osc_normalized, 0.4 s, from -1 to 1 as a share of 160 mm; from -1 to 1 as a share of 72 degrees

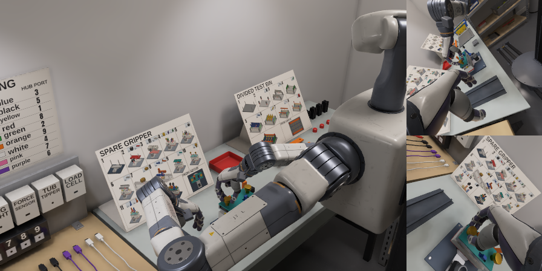R 479 58 130, 0 1 -100, 97 25 0, 18, tips 14 31 124, 23 64 125, 6 64 124, -10 43 56, -22 42 51. L 415 297 168, 0 0 -100, -8 100 0, 67, tips 15 -6 124, 24 -88 126, 7 -88 126, -10 -40 66, -22 -39 59. Base. Camera -325 947 1059, 63 -60 -50, -69 -72 0

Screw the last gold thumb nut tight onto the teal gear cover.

[-0.004, 0.003, 0.024, 0.001, -0.001, -0.180, 0.94, 0.000, 0.000, 0.000, 0.000, 0.000, 0.000, 0.000, 0.000, 0.000, 0.000, 0.000, 0.000, 0.000, 0.000, 0.000, 0.000, 0.000, 0.000, 0.000, 0.000, 0.000, -0.40, 0.000, 0.000, 0.000, 0.000, 0.000, 0.000, 0.000, 0.000, 0.000, 0.000, 0.000, 0.000, 0.000, 0.000, 0.000, 0.000, 0.000, 0.000]
